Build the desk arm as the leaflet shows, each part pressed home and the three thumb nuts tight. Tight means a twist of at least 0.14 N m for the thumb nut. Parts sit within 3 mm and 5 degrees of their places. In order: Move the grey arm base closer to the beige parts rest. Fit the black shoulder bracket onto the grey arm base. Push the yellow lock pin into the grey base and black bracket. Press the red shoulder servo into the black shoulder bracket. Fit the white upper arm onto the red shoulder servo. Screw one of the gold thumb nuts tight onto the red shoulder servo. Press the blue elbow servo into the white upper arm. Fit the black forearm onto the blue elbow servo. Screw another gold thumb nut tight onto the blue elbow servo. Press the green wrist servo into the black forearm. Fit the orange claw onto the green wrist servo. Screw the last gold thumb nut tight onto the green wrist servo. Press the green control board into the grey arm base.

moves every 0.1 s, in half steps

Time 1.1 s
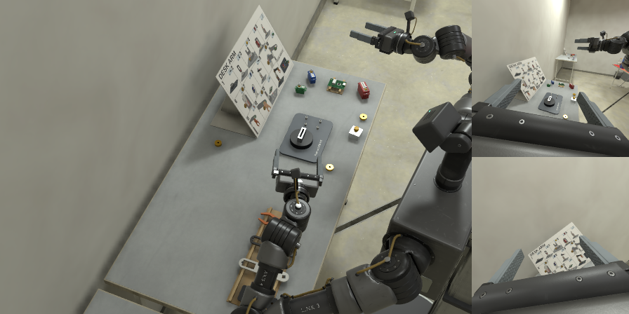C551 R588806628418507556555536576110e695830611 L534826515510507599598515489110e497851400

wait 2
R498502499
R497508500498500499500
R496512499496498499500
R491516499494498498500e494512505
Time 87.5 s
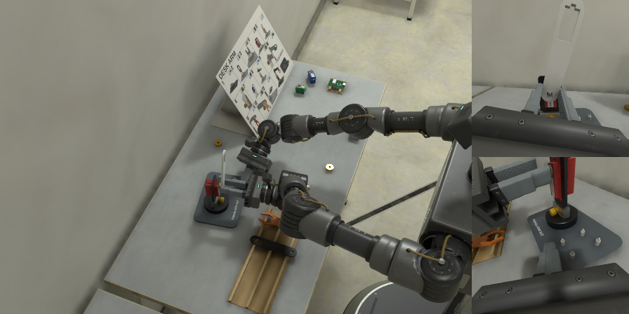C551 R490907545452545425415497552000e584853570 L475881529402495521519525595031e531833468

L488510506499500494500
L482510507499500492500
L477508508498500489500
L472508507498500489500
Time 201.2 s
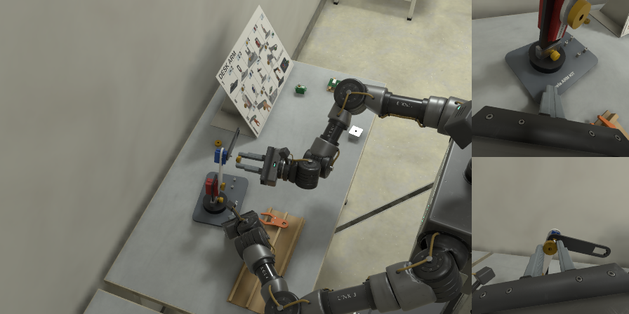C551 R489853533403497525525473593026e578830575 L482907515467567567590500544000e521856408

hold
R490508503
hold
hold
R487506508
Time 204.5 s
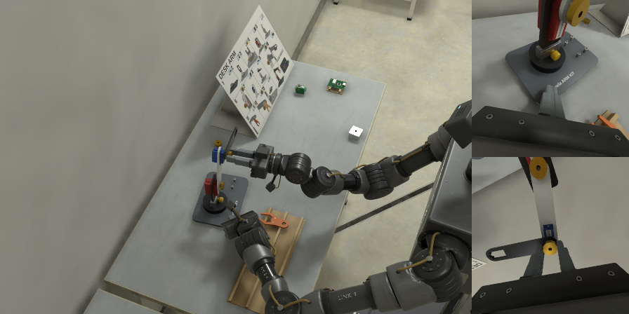C551 R482852537404499526475470408026e599888536 L482907515467567567590500544000e521856409

R495510504398500527500e504506498
R494510501398498527500e506504499
R494510501398498527500e506504499
R494512501398498527500e504504501
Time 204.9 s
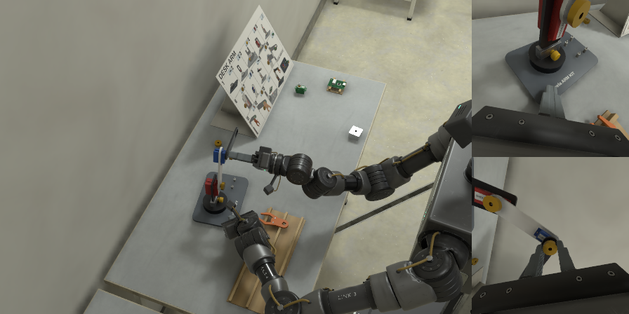C551 R483852537404498527490411456026e600889535 L482907515467567567590500544000e521856409

R494512501397498529500e504506501
R494512501398496527500e504506501
R492510501404496526500e504504505
R492510501441498516500e502500507
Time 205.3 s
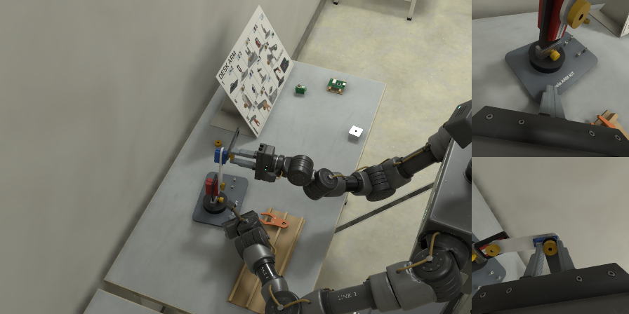C551 R484853537404497526509402519026e601890535 L482907515467567567590500544000e521856409

Re501500506
R490508503497500500500
hold
R489508502500500500510
R490508503500500500508
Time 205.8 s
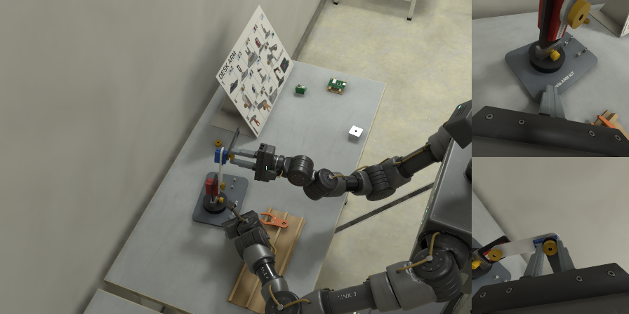C551 R484853537404496526511405528026e601890536 L482907515467567567590500544000e521856409

hold
hold
R489508502507500498500
R490508500543500489500
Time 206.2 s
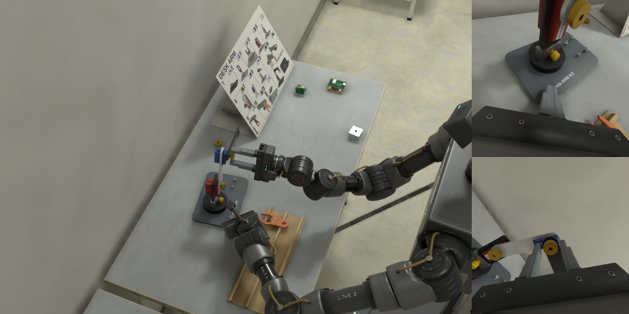C551 R484853537404496526511404527036e601890536 L482907515467567567590500544000e521856409

R490506500580502479500e487486552
R490506503596504474500e481478563
R490508503599504473500e481474560
R490508503599504473500e482470556
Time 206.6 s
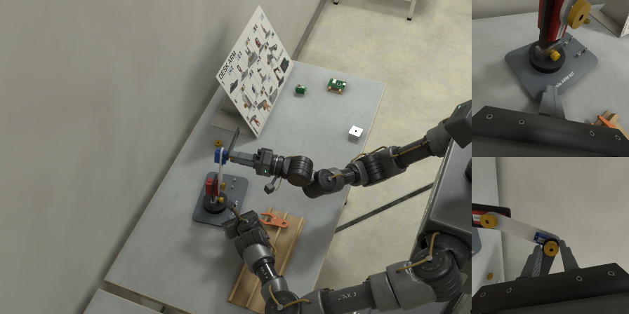C551 R484853537404496526493408460034e598886548 L482907515467567567590500544000e521856409

R490508503599504473500e481466553
R490506503599504473500e479462552
R490506503597504472500e479460546
R490508503597504472500e478458543
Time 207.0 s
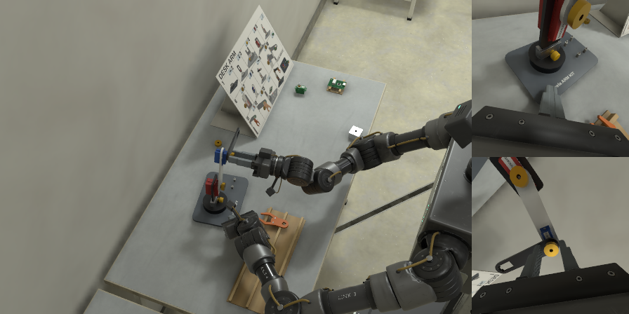C551 R484853537404496526477464410034e594878560 L482907515467567567590500544000e521856409

R492508501597504472500e479454542
R492506501599504473500e479450539
R490506503599504473500
R489508502599504473500e478446531
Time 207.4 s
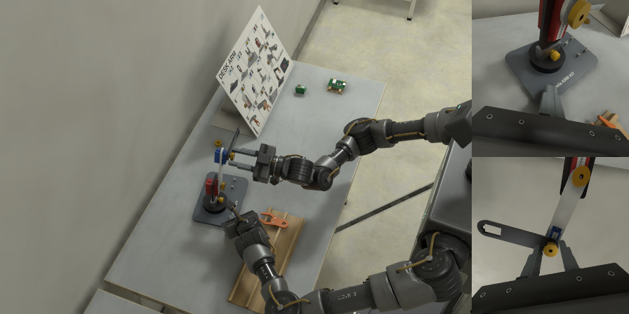C551 R484853537404496526474540412034e590868568 L482907515467567567590500544000e521856409

R492508501599504473500e478440531
R492506501599504473500e478438526
R490506500597504472500
R490506503597504472500e479434519
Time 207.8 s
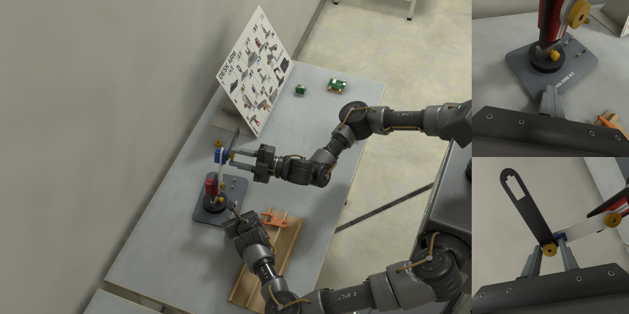C551 R484853537404495526484589457034e585854574 L482907515467567567590500544000e521856409

R490508503599504473500e479430515
R490508503600504472500e480426510
R490508500597504472500e484424505
R493506500597504472500
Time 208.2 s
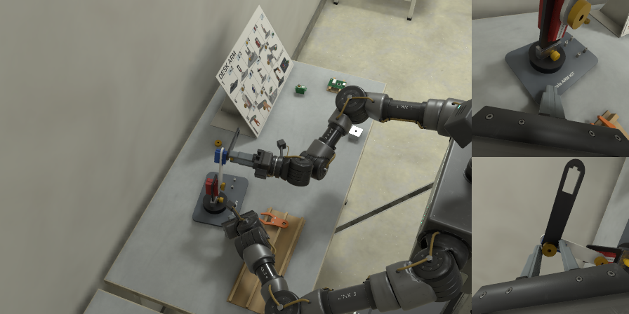C551 R484853537404496526506592539034e580838576 L482907515467567567590500544000e521856409

R492506501593504474466
R492508501556502484500
R492508501518500493500
hold
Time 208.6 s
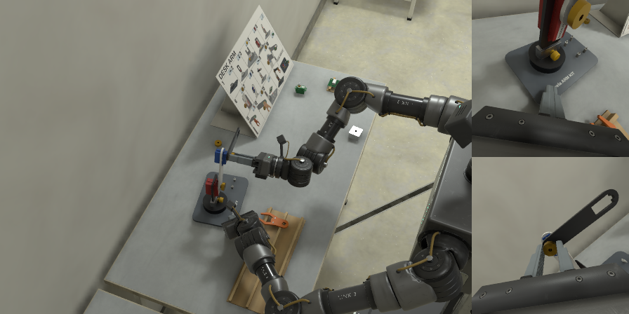C551 R484853537404495526517564575024e578829575 L482907515467567567590500544000e521856409

R490508503490500500500
R492508501453498510500
R492508501413496521500
R490508503395496525500
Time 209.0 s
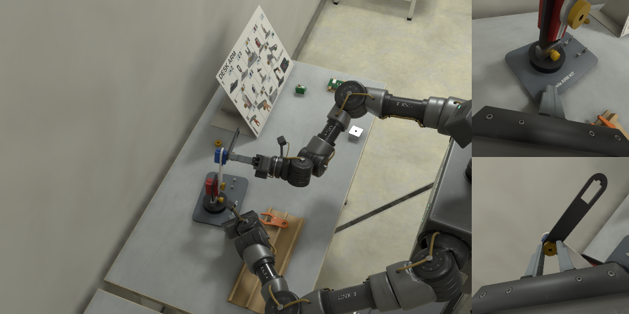C551 R484853537404495526509586549024e580836576 L482907515467567567590500544000e521856409

R492510504391494527500e521584498
R492510504391494527500e522578494
R490510503391496527500e525576489
R490510503391496527500e524576480
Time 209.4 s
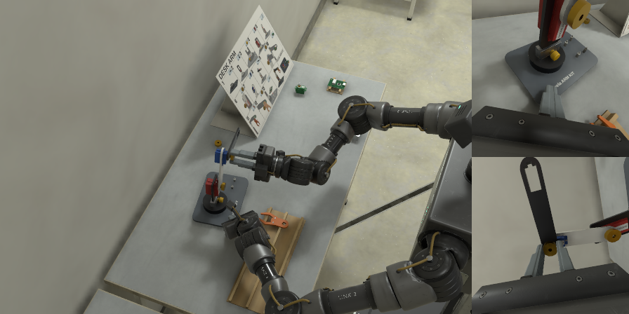C551 R484853537404496526488595471024e584853574 L482907515467567567590500544000e521856409

R490510503390496529500e525572476
R489510505388496527500e526570472
R489510505390496529500e526566467
R490510503388496527500e526562462
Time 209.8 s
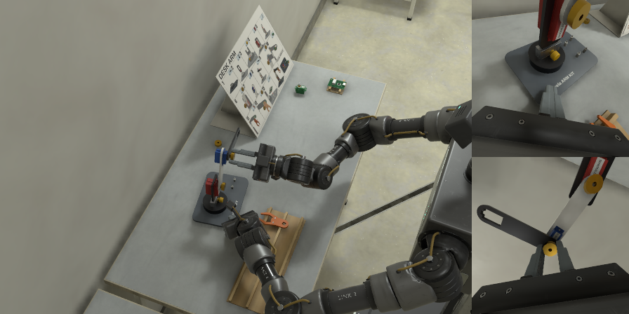C551 R484853537404496526475549416024e590868568 L482907515467567567590500544000e521856409

R490512503388496527500e525558456
R490512503390496529500e524554453
R490512503391496527500e524550450
R488512503391496527500e522546447
